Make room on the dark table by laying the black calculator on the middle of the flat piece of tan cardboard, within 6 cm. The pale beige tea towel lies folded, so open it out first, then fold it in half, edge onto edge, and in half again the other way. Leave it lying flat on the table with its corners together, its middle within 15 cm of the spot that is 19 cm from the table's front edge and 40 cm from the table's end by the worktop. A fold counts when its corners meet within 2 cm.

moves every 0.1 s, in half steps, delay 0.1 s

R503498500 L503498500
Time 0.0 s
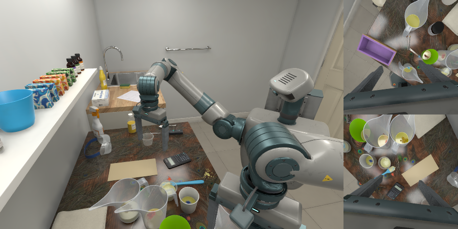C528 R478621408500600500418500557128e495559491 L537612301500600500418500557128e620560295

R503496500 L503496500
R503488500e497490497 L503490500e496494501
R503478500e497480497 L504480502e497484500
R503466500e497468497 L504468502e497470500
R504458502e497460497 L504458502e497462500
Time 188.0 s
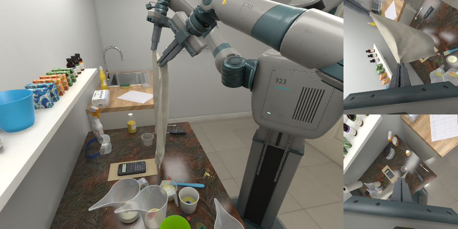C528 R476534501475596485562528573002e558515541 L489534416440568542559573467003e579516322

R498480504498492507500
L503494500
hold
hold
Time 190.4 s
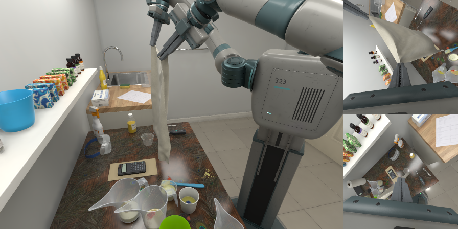C528 R475530502471594482556532576002e558516542 L490530417440568542558574465003e580510324

hold
hold
hold
hold
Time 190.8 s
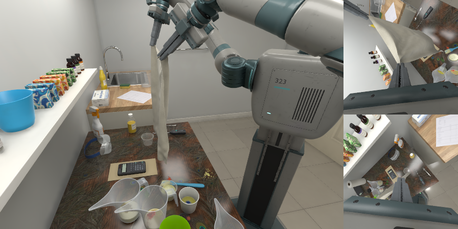C528 R475530502471594482556532576002e558516542 L490530417440568542558574465003e580510324

hold
hold
hold
hold
hold
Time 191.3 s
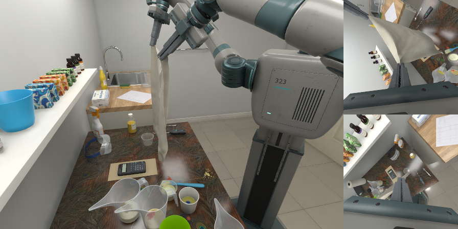C528 R475530502471594482556532576002e558516542 L490530417440568542558574465003e580510324

hold
hold
hold
hold
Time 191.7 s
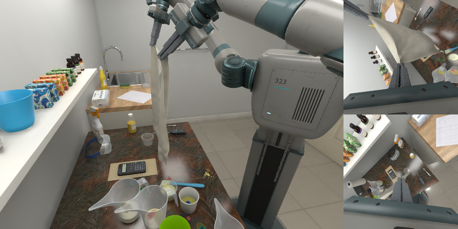C528 R475530502471594482556532576002e558516542 L490530417440568542558574465003e580510324

hold
hold
R504504499500500497500 L501512502
R503512500503498495500 L498528501498500501500
R503518500506498492500 L497540503
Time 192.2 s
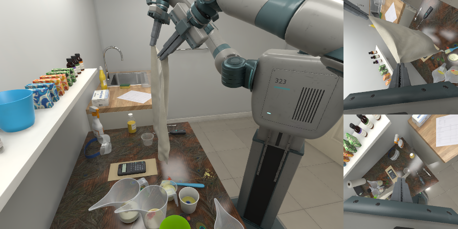C528 R475530502471594482556532576002e558516542 L490530417440568542558574465003e580511324

R501522502506498492500 L496542501
R503522500506500492500 L497542500500502503500
R503520500506498492500 L498542501
R504520499506498492500 L498542501
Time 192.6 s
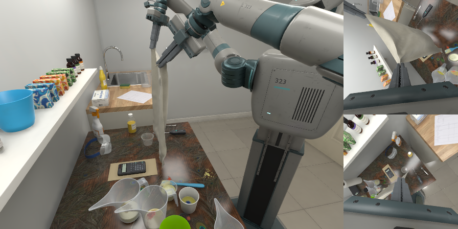C528 R475534502476596485557527578002e556516541 L488537417439568542557574464003e579515323

R503518500505498493500 L498538501
R504512502503500495500 L500528500
hold
hold
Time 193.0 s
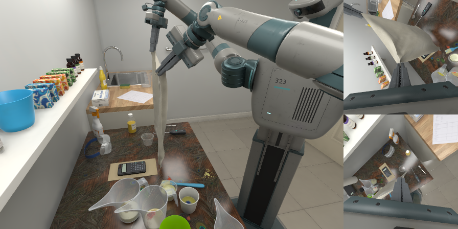C528 R474538502481597488558521579002e554515541 L487545417439567542556574464003e578519322

hold
hold
R503498500
hold
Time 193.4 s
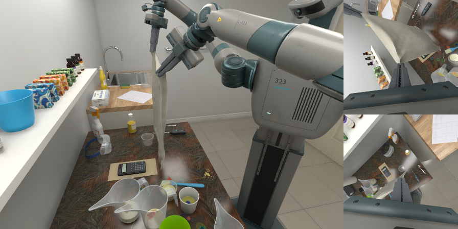C528 R475538502482598488558521579002e554515541 L487546417439567542556574464003e578520322

R502498499 L502498499
R502498499
hold
hold
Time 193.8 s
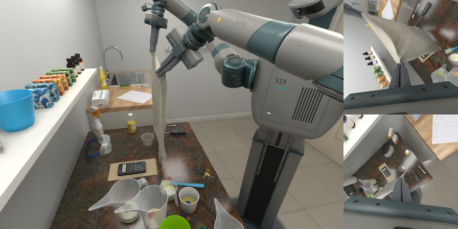C528 R474538502482598488558521579002e554515541 L487546417439567542557574464003e578520322

hold
hold
hold
hold
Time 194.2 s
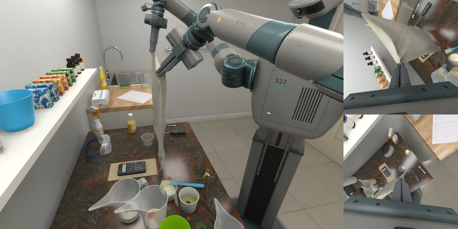C528 R474538502482598488558521579002e554515541 L487546417439567542557574464003e578520322

hold
R506518500503498495500 L506518500
R507540502508498488500 L508540501
R507556502511498483500 L510558502
R508560501513498481500 L511560501
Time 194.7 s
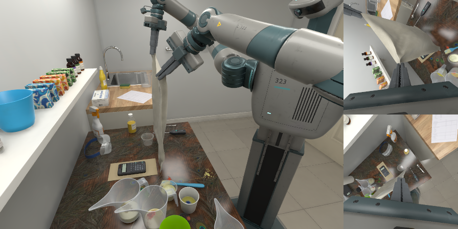C528 R475543502486599491558516580002e553515541 L488550417439567542557574464003e578521321

R520558502512496480500e477506498 L521560503499502498500e498520494
R534558506513496478500e486510502 L534558506495502494500e499512496
R550558510512496477500 L550558510492502491500
R561562514513498476500 L563562512491502486500
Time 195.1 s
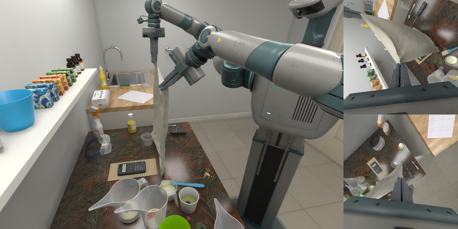C528 R477553502498600498558503582002e550516540 L491561417440569542558573463003e578525319

R573568515518498475500 L573570515493502482500
R577572514522498474500 L578574515493504477500
R581576513525498474500 L583578514494506474500
R583578514525500474500 L583580514495506473500
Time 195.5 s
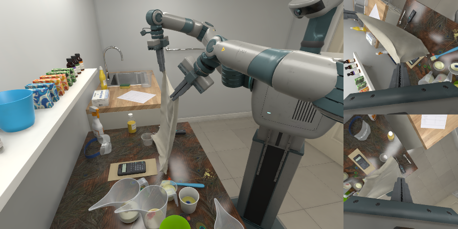C528 R489566505514599509556485582002e552516541 L503573420449576540564565459003e578527318

R584578516525500474500e508464488 L583580514494506474500
R584576516525500474500e500460484 L584578516494506474500
R583574514523500475500 L584576516496506477500
R578574512519500479500 L581574513499506480500
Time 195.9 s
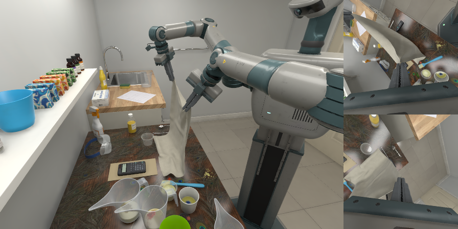C528 R501578507527594522552466578002e554511539 L515585422461583539571554455003e577531318

R574574513514500480500 L577572514503506482500
R571572513511500483500e489496496 L576570512504506483500
R571572513510500484500e487484490 L573568512503504485500
R570570512510500487500 L573568512504504486500e501538492
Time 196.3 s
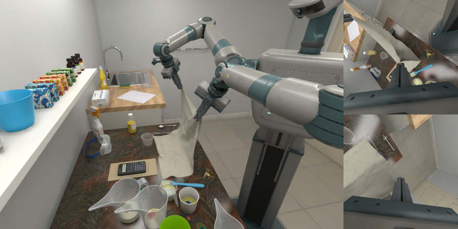C528 R516593509540586533546451574002e553510538 L529600424473587541576546453003e576538317

R572570510510500487500 L573568512504504486500
R569570510510500487500 L572568510504504486500
R559572511508500488500 L562568511502504487500
R542572509504502492500e470536507 L545568507502502490500
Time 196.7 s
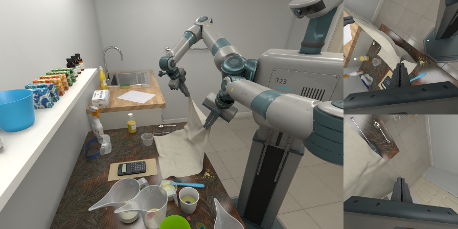C528 R528606511547580538542442570002e549509538 L541612426480588543578541453003e577545315

R506574500493502504500e488544513 L510568502500500500500
R471574493483502517500e508550519 L474568493496498508500
R446576488477500525500e518554521 L447566490494496515500
R434576487474500528500e522556523 L436566486493496516500
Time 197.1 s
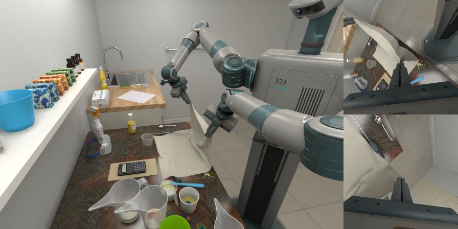C528 R527619511545583534544447572002e546516539 L542624426480588543578541452003e577553315

R429576487472500529500e524560522 L432566487494494518500
R427574488472502529500e524562519 L430566486493494519500
R429576487476502528500e518564519 L432566487495496519500
R432576487481500527500e506564513 L432564487497496521500
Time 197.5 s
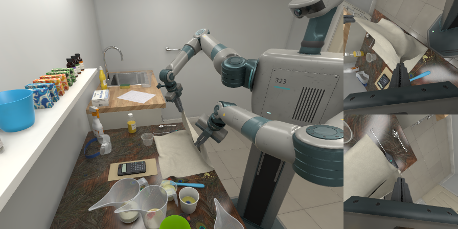C528 R515633509531593519552467579002e550525543 L529636424470587539575547453003e576560318

R432576487484500527500e491554508 L432564487498496520500e511584507
R430576486485500526500e477532501 L432564487498496520500e515596511
R432576487485500526500e474532501 L430564486498494520500e519602513
R433576486485500526500e480544501 L430564486500494521500e524604516
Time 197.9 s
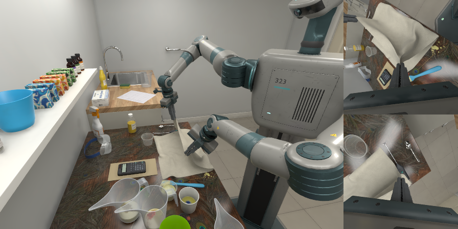C528 R502647507517598509556483581002e549535545 L517648422460584538570554454003e577572320

R433574489486500527500e491560505 L432564487500494521500e524596519
R436570489487500524500e495564504 L437560488500496518500e521580522
R457548492491500518500 L457540492499498514500e510548518
L478520495e503524513
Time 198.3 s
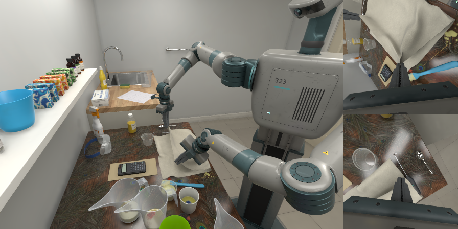C528 R491660505503600501557497582002e546543545 L505659420450579536565561456003e580588323

R496504498 Le501508504
hold
hold
hold
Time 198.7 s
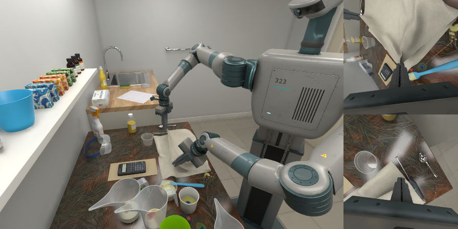C528 R489662504501600500557499582002e546546545 L503661419448578536564563455003e581591324

hold
R481512495 L485510494501500502500
R458524491 L470522489e500518516
R442534486 L459532485e505534522
R440536488 L457534486e505534525
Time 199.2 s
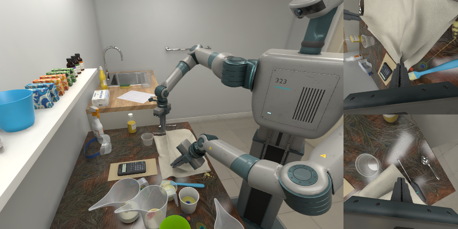C528 R485664503501600500557500582002e543548544 L500663418448578536564563456003e581592324

R448536489 L463534487
R458536491 L468534487
R467536491 L477534488501498504500
R474532493 L481532490
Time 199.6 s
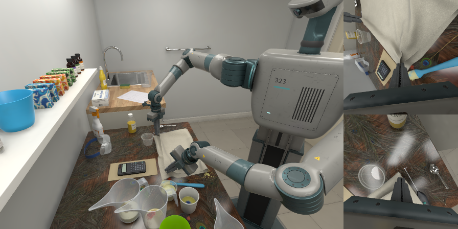C528 R475671501501600500557499582002e532553541 L493670416448577536564563456003e582596328

R483522496 L489522493
hold
L500500500
hold
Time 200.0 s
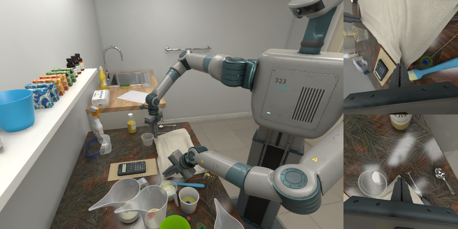C528 R472675500501600500557499582002e527556539 L491674415447577537563564457003e582599330

hold
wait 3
L500496500
hold
hold
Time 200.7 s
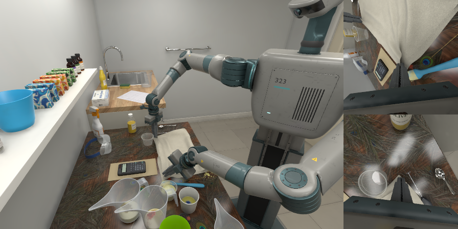C528 R472675500501600500557500582002e527556539 L491674415447577536563564457003e582599330

L503498500
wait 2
R499502498e495512497 L503500500
R496506498500500500513 L503504500500500500510e505514506
R495506497 L503502500500500500507e505516506
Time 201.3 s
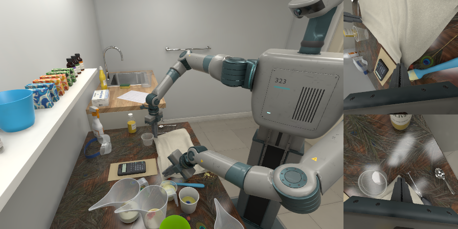C528 R472675500501600500557500582002e527556539 L490673415447577536563564457003e582599330

R499504498500500500520 L503498500500500500509
L503494500
R503498500500500500503 L504494499500500500504
R501492502 L503490500
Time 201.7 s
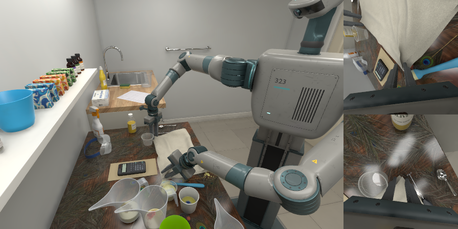C528 R471677500501600500557499582030e527557539 L490674415447577537563564457020e583601330

R498486504 L504486499500500500504
R495476507 L506474498
R492464506501498502503 L512462495500500500505
R495452504501496502500 L519450492502496496500
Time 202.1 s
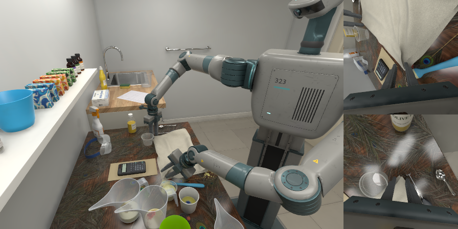C528 R471675501501600500557499582033e527556539 L491672415447577537563564457027e583600329

R500444503500490500505 L528444490504492489506
R506440500500486500500e518474509 L535440492507486481500
R510438499500480500504e522476510 L540438492511480475506
R512438498498476501500 L545440494511478473500
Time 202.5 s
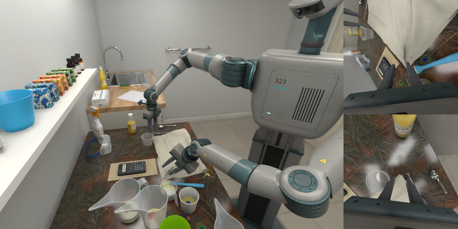C528 R470666501501600500553499585041e529552540 L494663413450579536568562461038e583595325

R514436498500474500505 L546440493511476470506
R514436498500476500500 L546440493511476470500
R515438496500478500500 L543442492511478470500
R510458497500484500500 L532460494508484478500
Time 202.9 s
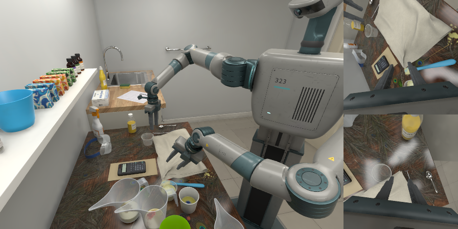C528 R472655501500600501540499592050e534546542 L502653412459584535583551476050e582590321

R507478499 L517478499504492489500
hold
hold
hold
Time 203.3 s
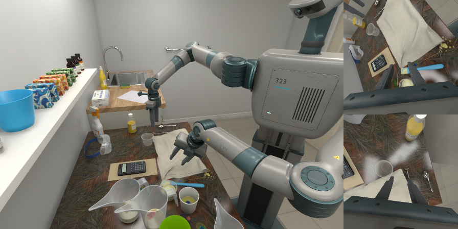C528 R473650500500600501534499594050e536543542 L505648411464586535589543483050e582588320

R508494472500486500503e490506498 L521500506504488492503
R516492445500474500504e478506492 L540502513509476482506
R519490424500462500500e467504489 L554506520511466475500
R521490419500460500500e463500487 L555506522512464474500
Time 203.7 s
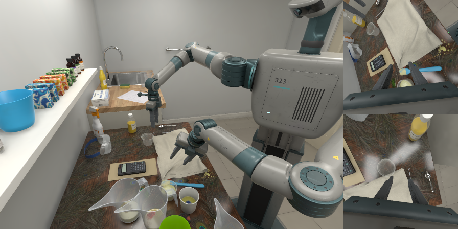C528 R473650497500600501527499596054e534544542 L508648412466587535591540489056e582588320

R521490419499460498500e457500484 L556506523511464473500
R523490418499460498503e457504484 L555504522511464473505
R523490418499460498500e452504480 L556504523511464473500
R523490418500460500500 L556504523512464474503
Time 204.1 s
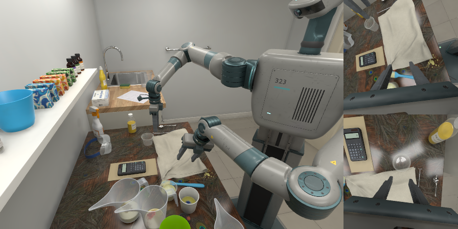C528 R476649484500600501507499600057e528544539 L516649415472590534596527509062e583593322

R521490417500460500500 L555506522512464474500
R524494414498460501504 L552508521512464474500
R526498410498458501500 L548510520510464478500
R528500406500458500500e426518455 L542510519507464484504
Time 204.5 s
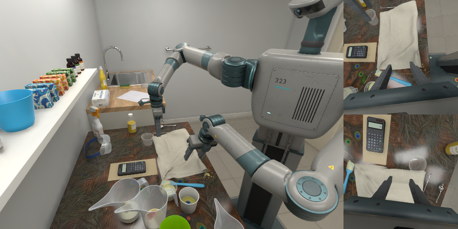C528 R480647468500600501479499598061e518544535 L526650419479591536593508535065e585599324

R530504402500456500500 L537514516504464492500
R531508398499454498500 L531516515500464497500
R533510394499454498500 L530516514500462500500
R536512391499454498504 L529518515500462500500
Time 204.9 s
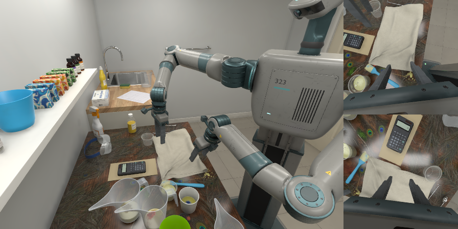C528 R485648451500600501455499589061e504547526 L532653422478591534584500555069e588605326

R536512391500454500500 L527518514500462500500
R536514391500452500500 L527520514500464500503
R536514391498452501500 L529518512500464500500
R534512395497456500500 L526518512500466500500
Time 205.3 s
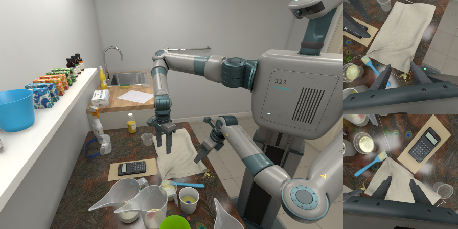C528 R490651432500600501431499573065e487551510 L537656425470591528569500572072e590612330

R525508427497470500500 L521510509500476500500
hold
R505500493500496500500
hold
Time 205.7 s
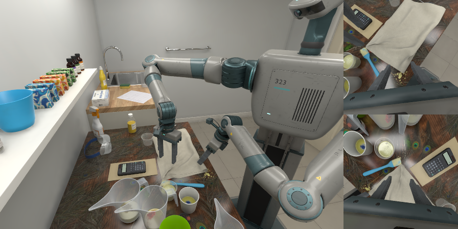C528 R494653418500600500418500557065e477555495 L540659426466591523557500582072e593617334

hold
hold
hold
L502534499500500500505
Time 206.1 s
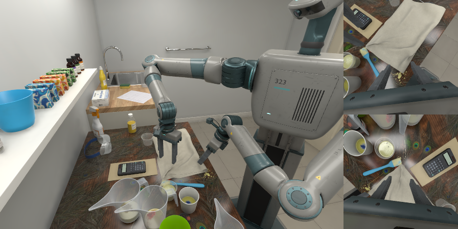C528 R494653418500600500418500557065e477555495 L540659426467591523557500582072e593617334

L500566500500500500506
L503584500
L503574500
L503558500e518516503
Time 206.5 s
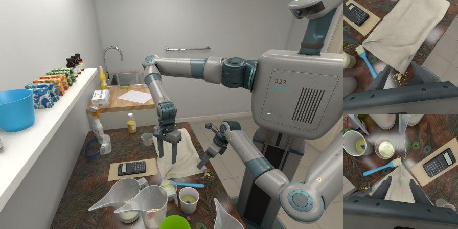C528 R494653418500600500418500557065e477555495 L540666426467591523557500582078e596620334

L503546500
L500528500
R503498500
hold
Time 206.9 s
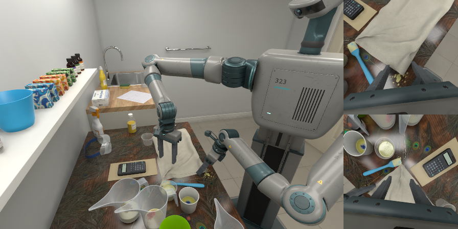C528 R494653418500600500418500557065e477554494 L540677426467591523557500582077e599623334

L503502500500500500488
hold
hold
hold
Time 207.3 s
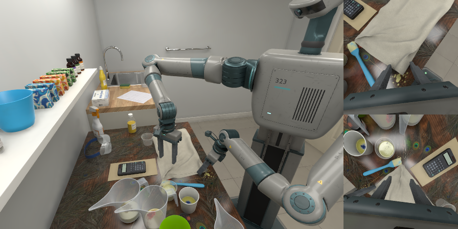C528 R495653418500600500418500557065e477554494 L540677426466591523557500582065e599623334

hold
L502502499500500500487
hold
hold
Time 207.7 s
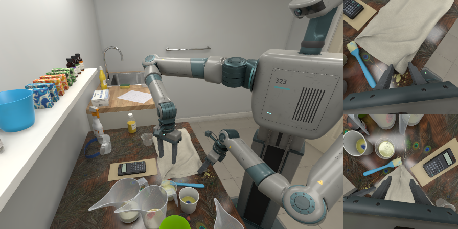C528 R495653418500600500418500557065e477554494 L540677426466591523557500582052e599623334

hold
L500502500500500500490
L500502500500500500490
L500502500500500500497
R503498500
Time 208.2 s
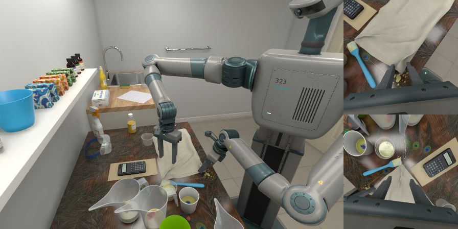C528 R495653418500600500418500557065e476554494 L540677426467591523557500582042e599623334

hold
hold
L501502502500500500490
L501502502500500500490
L501502502500500500497
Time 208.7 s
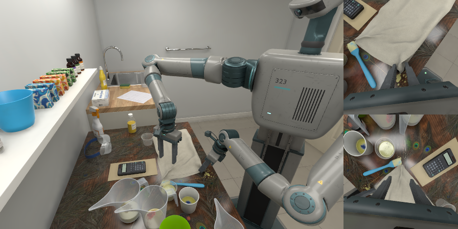C528 R495653418500600500418500557065e476554494 L540677426467591523557500582029e599623334

hold
hold
hold
L501502502501500502490
L501502502501500502490
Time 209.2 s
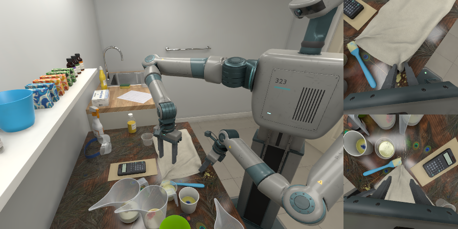C528 R495653418500600500418500557065e477554494 L540677426467592523557500582027e598623334

L503502500500500500496
hold
hold
hold
